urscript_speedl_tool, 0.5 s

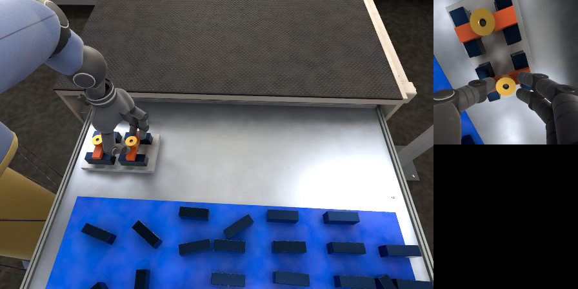R -253 590 360, 0 100 0, 43 0 90, 34, tips 0 -28 176, 15 28 178, -15 29 178. Base. Camera 670, -2 86 50, 100 3 0

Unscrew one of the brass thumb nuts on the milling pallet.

speedl(in_tool([-0.001, 0.000, -0.010, 0.00, 0.00, 0.00]), a=5)
rq_move(247)
set_thumb([0.000, 0.065, -0.027])
set_index([0.000, -0.051, -0.016])
set_middle([0.000, -0.048, -0.017])
set_base([0.000, 0.000, 0.000])
